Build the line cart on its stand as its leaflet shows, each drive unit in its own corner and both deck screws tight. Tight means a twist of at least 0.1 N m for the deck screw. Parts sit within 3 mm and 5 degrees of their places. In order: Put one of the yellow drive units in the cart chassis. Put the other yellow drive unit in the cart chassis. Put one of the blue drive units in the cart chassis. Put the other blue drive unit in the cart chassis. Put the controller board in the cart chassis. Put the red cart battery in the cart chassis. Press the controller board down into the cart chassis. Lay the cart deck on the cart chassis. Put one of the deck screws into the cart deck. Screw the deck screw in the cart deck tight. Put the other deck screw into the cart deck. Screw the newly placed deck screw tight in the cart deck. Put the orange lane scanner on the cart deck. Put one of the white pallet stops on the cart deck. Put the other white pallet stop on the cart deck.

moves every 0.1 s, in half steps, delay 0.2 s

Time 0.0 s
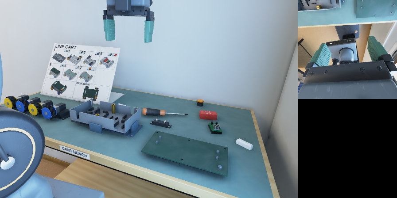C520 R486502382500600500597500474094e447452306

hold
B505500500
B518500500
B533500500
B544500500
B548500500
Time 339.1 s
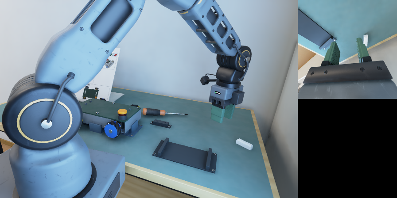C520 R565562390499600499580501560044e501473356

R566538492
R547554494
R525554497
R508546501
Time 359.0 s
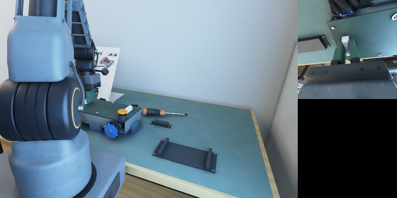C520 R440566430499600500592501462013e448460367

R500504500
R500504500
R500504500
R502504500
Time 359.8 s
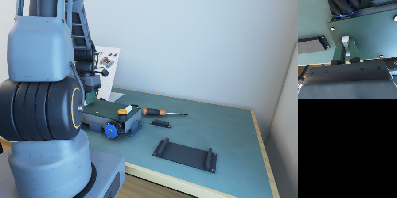C520 R440567430499600500592501462013e448460367

hold
hold
hold
R500500500500500500500
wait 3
R500500500500500500517
hold
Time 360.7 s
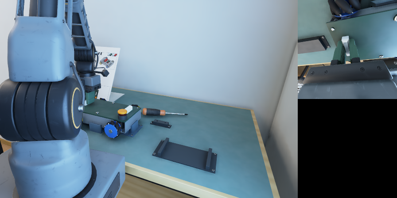C520 R440567430498600500592502462013e448460367

hold
hold
hold
hold
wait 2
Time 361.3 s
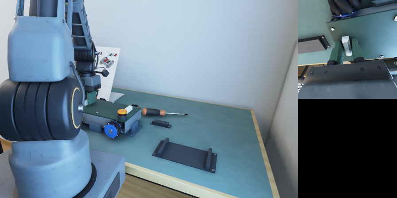C520 R440567430498600500592502462030e448460367

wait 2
R502486500500500498540
R502470498500500498540
R503450494500500500540
R506438489500502500540
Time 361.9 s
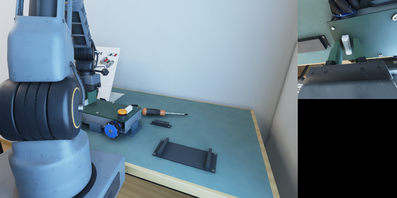C520 R440564429499600500592501462031e449459365

R513438475500502500540
R519446460498500500500
R522452452
R523456450
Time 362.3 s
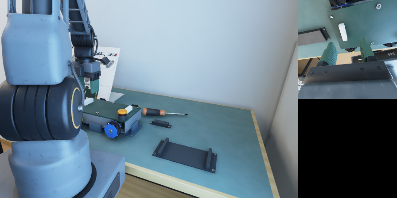C520 R442550424499600500592501461067e451454353

R525458449
R525458447
R525458447
R525460449
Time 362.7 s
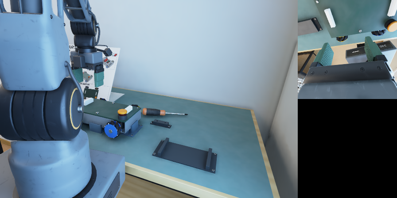C520 R448541413499600500592501461080e453451338

R520468458
R514478472
R508488487
hold
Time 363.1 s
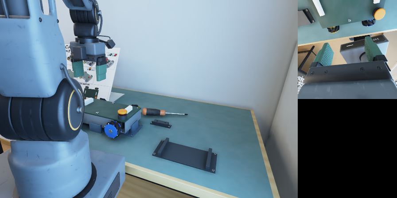C520 R452533403499600500592501461080e453451325

hold
hold
hold
hold
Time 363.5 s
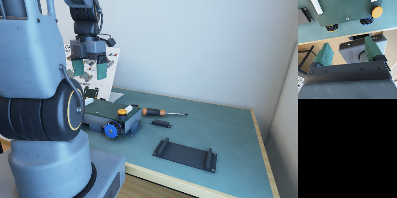C520 R452533403499600500592500461080e453451324

hold
hold
hold
hold
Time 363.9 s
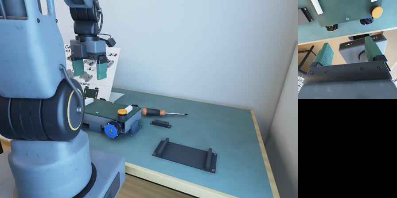C520 R452533403499600500592500461080e453451325

hold
hold
hold
hold
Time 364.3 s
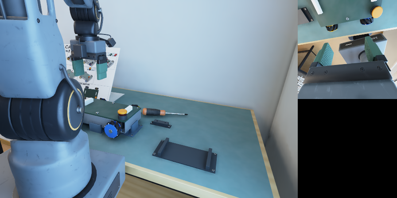C520 R452533403499600500592500461080e453451325

done
